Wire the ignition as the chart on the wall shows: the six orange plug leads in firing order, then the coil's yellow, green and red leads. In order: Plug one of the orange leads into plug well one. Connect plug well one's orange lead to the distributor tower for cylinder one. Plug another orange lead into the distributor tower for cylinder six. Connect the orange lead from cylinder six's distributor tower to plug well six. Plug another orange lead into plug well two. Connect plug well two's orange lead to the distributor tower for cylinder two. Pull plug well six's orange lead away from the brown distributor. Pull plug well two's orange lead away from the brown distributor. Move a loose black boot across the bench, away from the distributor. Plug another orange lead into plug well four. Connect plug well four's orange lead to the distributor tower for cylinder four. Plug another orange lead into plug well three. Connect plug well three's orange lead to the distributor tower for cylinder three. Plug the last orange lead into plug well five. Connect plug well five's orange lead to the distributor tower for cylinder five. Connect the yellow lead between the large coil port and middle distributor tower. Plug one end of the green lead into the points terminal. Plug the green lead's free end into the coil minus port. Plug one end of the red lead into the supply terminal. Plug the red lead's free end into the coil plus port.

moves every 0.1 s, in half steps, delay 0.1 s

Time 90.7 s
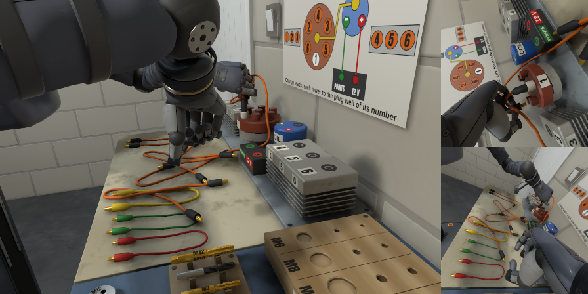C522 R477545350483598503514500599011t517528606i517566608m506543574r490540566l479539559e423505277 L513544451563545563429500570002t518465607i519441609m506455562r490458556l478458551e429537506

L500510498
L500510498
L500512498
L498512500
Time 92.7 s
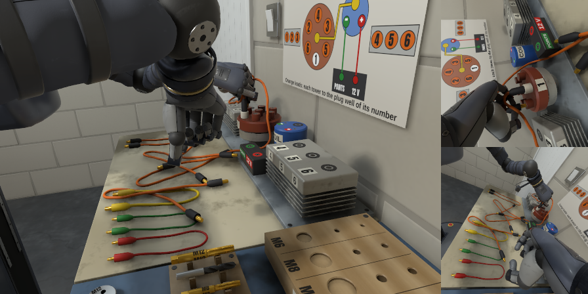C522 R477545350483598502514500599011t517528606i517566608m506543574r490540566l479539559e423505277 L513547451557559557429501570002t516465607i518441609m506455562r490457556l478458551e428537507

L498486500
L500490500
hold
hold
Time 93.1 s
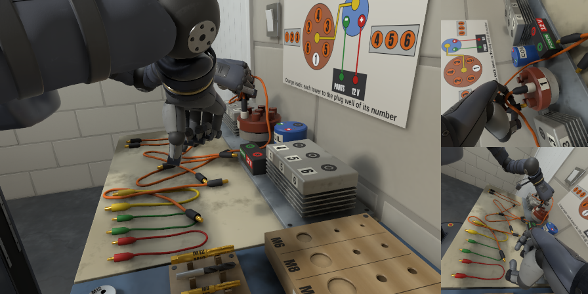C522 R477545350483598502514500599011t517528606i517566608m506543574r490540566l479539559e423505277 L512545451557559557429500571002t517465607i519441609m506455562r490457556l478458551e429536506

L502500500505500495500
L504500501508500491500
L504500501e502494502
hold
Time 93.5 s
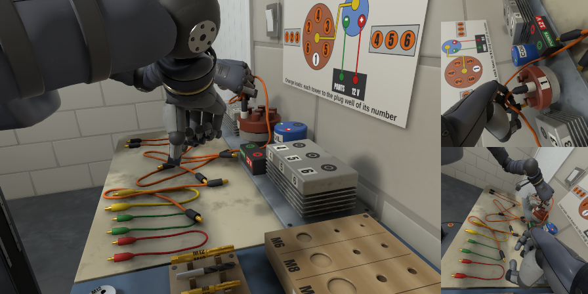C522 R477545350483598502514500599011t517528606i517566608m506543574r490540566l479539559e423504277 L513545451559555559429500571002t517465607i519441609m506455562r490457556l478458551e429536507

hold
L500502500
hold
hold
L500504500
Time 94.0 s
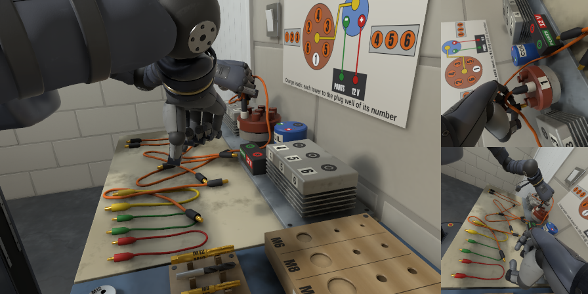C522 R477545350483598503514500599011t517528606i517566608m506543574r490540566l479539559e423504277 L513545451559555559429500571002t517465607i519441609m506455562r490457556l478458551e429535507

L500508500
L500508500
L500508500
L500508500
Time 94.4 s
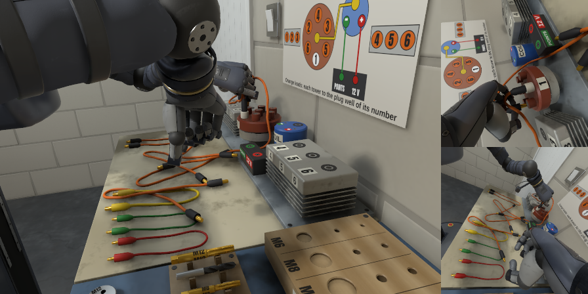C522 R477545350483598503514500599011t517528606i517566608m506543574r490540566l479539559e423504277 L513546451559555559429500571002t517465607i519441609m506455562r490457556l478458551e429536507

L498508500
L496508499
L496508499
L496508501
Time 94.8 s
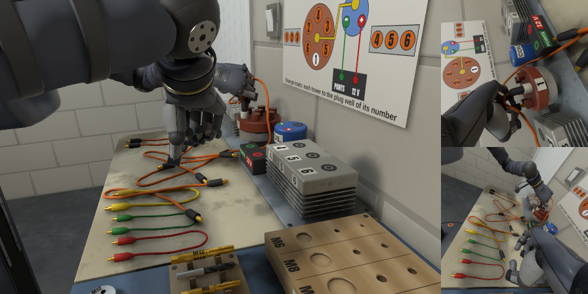C522 R477545350483598502514500599011t517528606i517566608m506543574r490540566l479539559e423504277 L513547451559555559429500571002t517465607i519441609m506455562r490457556l478458551e428537507

L494510501502500500500
hold
L496512499
hold
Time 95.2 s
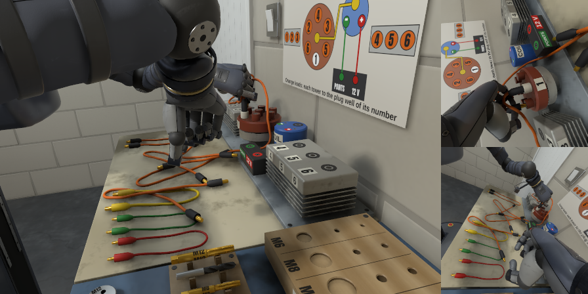C522 R477545350483598503514500599011t517528606i517566608m506543574r490540566l479539559e423504277 L512547451560554559429501571002t516465607i518441609m506455562r490457556l478458551e428537507

hold
L496506499
L496498501
L496492501
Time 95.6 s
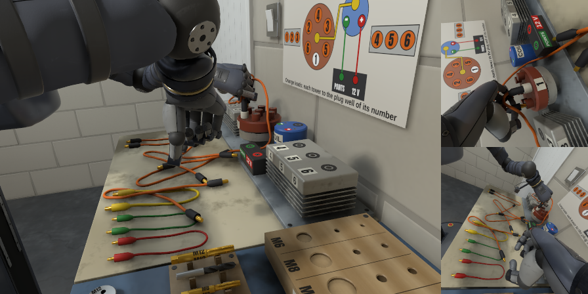C522 R477546350483598503514500599011t517528606i517566608m506543574r490540566l479539559e423504277 L512547451559555559429500571002t517465607i519441609m506455562r490457556l478458551e428537507

L498486502
L500490500
L500496500
hold
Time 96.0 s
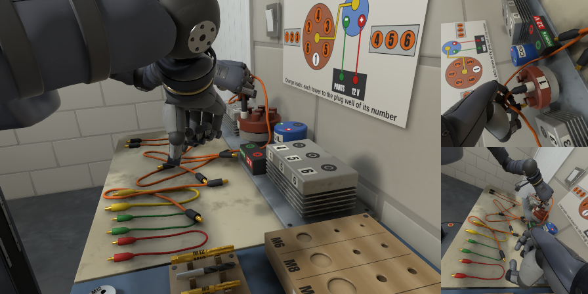C522 R477545350483598503514500599011t517528606i517566608m506543574r490540566l479539559e423504277 L512545451559555559429500571002t517465607i519441609m506455562r490457556l478458551e429536507

hold
L502502498
L505504497
hold
L500504498
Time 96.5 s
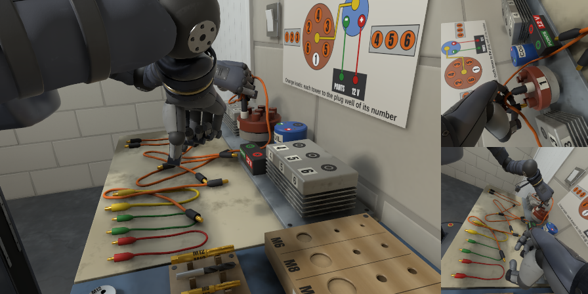C522 R477545350483598502514500599011t517528606i517566608m506543574r490540566l479539559e423504277 L513545451559554560429500571002t517465607i519441609m506455562r490457556l478458551e429536506

L500506500
L500508500
L498508500
L494508499
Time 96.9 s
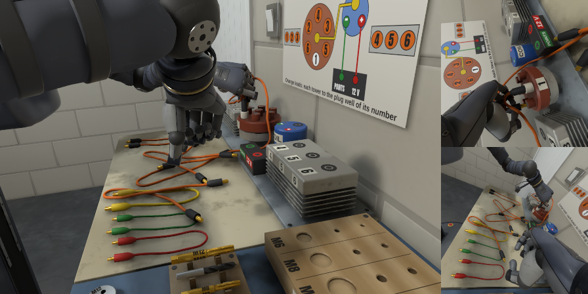C522 R477545350483598502514500599011t517528606i517566608m506543574r490540566l479539559e423504277 L513546451559555559429500571002t517465607i519441609m506455562r490457556l478458551e429537506

L494508499
L494508501
hold
L498510500
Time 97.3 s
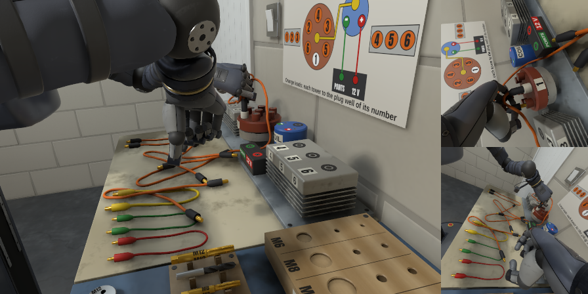C522 R477545350483598503514500599011t517528606i517566608m506543574r490540566l479539559e423504277 L512546451559554559429500571002t517465607i519441609m506455562r490457556l478458551e428537507

hold
hold
L500504500
L500498498
L500492498
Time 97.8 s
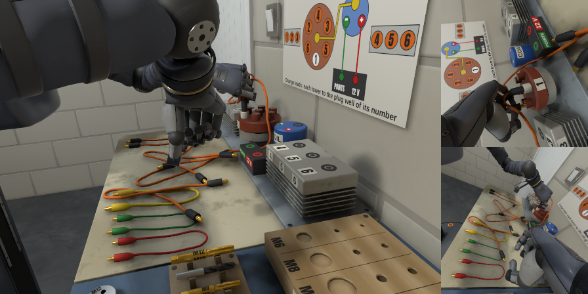C522 R477545350483598502514500599011t517528606i517566608m506543574r490540566l479539559e423504277 L512546451559555559429500571002t517465607i519441609m506455562r490457556l478458551e428537507

L500488500
L498492500
hold
hold
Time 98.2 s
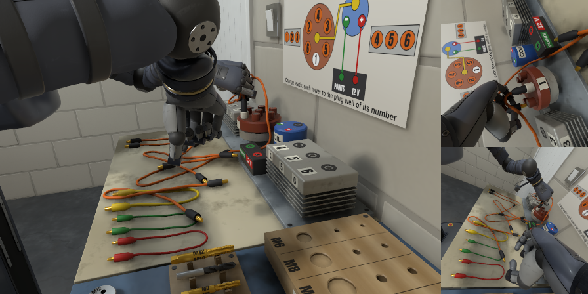C522 R477545350483598502514500599011t517528606i517566608m506543574r490540566l479539559e423504277 L512545451559555559429500571002t517465607i519441609m506455562r490457556l478458551e429536507

hold
L506500501
L512502502
L510502500
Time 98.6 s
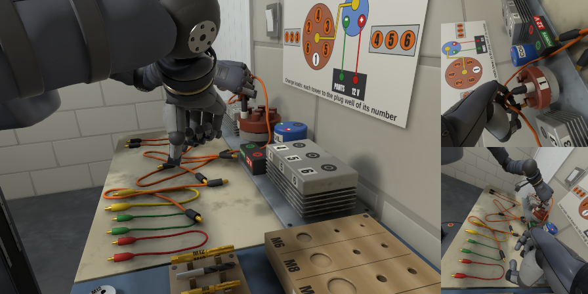C522 R477545350483598502514500599011t517528606i517566608m506543574r490540566l479539559e423504277 L513545451559554560429499571002t517465607i519441609m506455562r490457556l478458551e429536506

hold
hold
hold
L500504500
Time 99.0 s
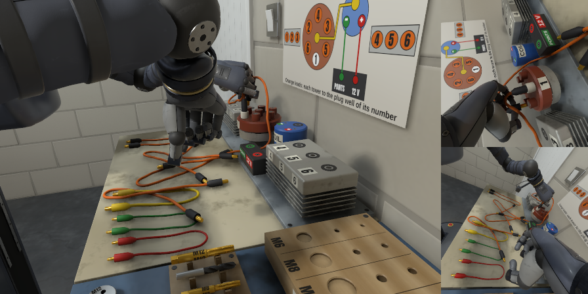C522 R477545350483598502514500599011t517528606i517566608m506543574r490540566l479539559e423504277 L513545451559554559429500571002t517465607i519441609m506455562r490457556l478458551e429536506

L500508500
L500510502
L498508502
L498508500
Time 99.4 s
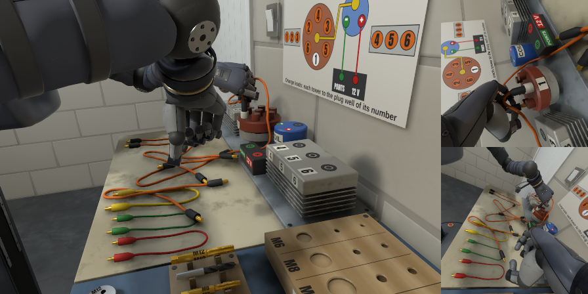C522 R477545350483598502514500599011t517528606i517566608m506543574r490540566l479539559e423504277 L513546451559555559429500571002t517465607i519441609m506455562r490457556l478458551e429537506

L496508499
L496508499
L496508499
hold
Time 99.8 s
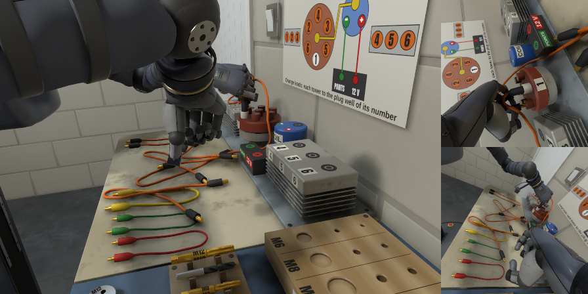C522 R477545350483598502514500599011t517528606i517566608m506543574r490540566l479539559e423504277 L513547451559554559429500571002t517465607i519441609m506455562r490457556l478458551e428537506

L498510502
hold
hold
L497514497
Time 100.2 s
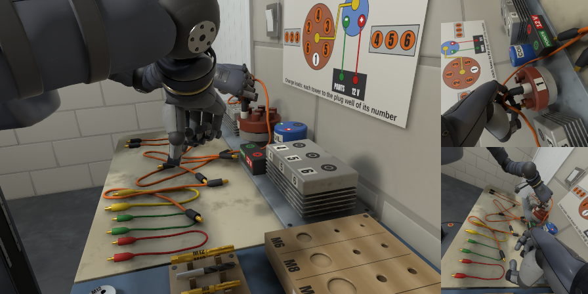C522 R477545350483598503514500599011t517528606i517566608m506543574r490540566l479539559e423504277 L513547451559554559429500571002t517465607i519441609m506455562r490457556l478458551e428537506

L495516497
L490518498
L488522498
L489522502
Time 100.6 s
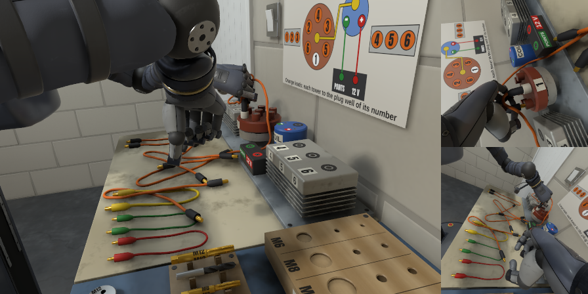C522 R477545350483598503514500599011t517528606i517566608m506543574r490540566l479539559e423504277 L512547451560554559429501571002t515465607i518441609m506455562r490457556l478458551e428538506

L493524505
L497526505
L499528506
L497530503
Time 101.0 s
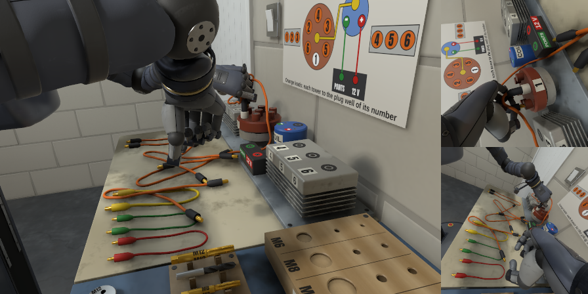C522 R477545350483598503514500599011t517528606i517566608m506543574r490540566l479539559e423504277 L512548451560554559429502571001t515464606i518441609m506455562r490457556l478458551e427538507

L496532501
L494524501
L491522502
L491522504
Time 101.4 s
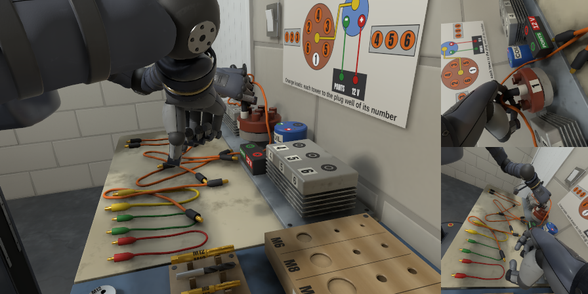C522 R477545350483598503514500599011t517528606i517566608m506543574r490540566l479539559e423504277 L512549451560554559429502571001t515464606i518441609m506455562r490457556l478458551e427539507

L492524509
L492524507
L495522505
hold
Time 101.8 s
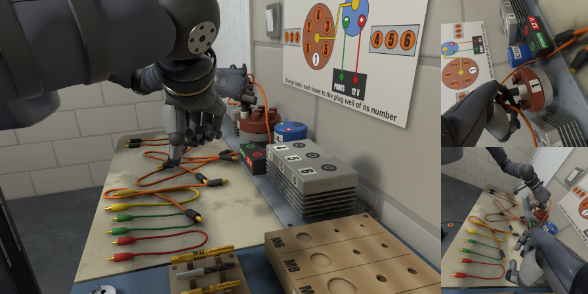C522 R477545350483598503514500599011t517528606i517566608m506543574r490540566l479539559e423504277 L512549451560554559429502571001t515464606i518441609m506455562r490457556l478458551e426539507

hold
hold
L496514501
L498506500
L496506499
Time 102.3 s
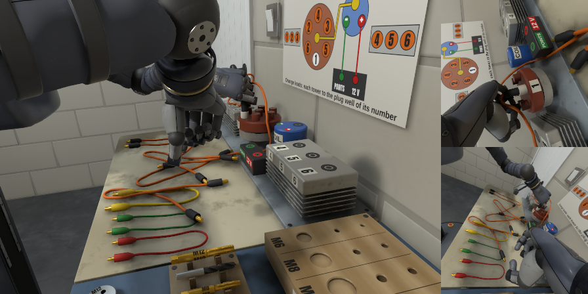C522 R477545350483598503514500599011t517528606i517566608m506543574r490540566l479539559e423504277 L512549451559555559429501571002t515465606i518441609m506455562r490457556l478458551e427539506

L492508500
L489510504
L490512508
L494514507
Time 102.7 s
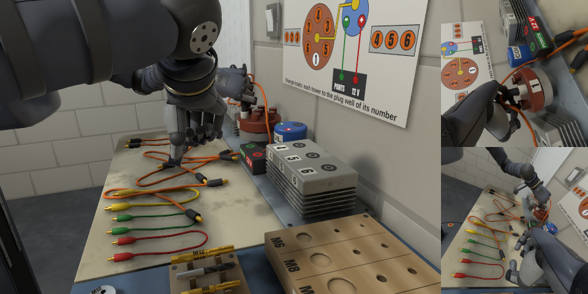C522 R478546350483598503514500599011t517528606i517566608m506543574r490540566l479539559e423504277 L512549451560555559429501571001t516464607i518441609m506455562r490457556l478458551e427539507

L498516508
L499516504
L498518502
L493520503
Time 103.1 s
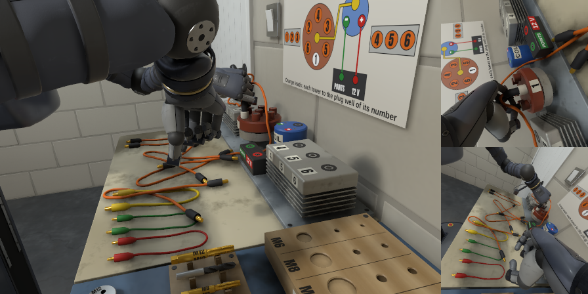C522 R477545350483598503514500599011t517528606i517566608m506543574r490540566l479539559e423504277 L512550451560554559429501571002t515465606i518441609m506455562r490457556l478458551e427539506

L489520502
L491522506e494500509
L492522509
hold
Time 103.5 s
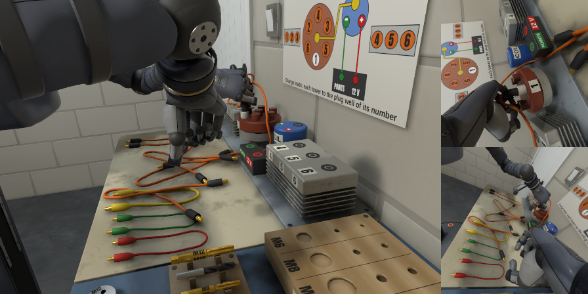C522 R477546350483598503514500599011t517528606i517566608m506543574r490540566l479539559e423504277 L512550451560554559429502571001t515464606i518440609m506455562r490457556l478458551e426539507

L495520505
hold
L495518505
hold
hold
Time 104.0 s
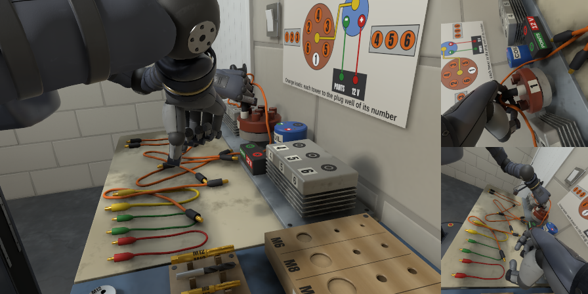C522 R477545350483598503514500599011t517528606i517566608m506543574r490540566l479539559e423504277 L512550451560555559429502571002t515464606i518440609m506455562r490457556l478458551e427539507

L494510507t505480487i505523484m500500502l500500501
L492504507t504490494i503512491m500501506r500502504l500500503
Lt502502500i500499497r500504506l501502506
L493502503t501508500i499494498m500501510r500501505l501502507
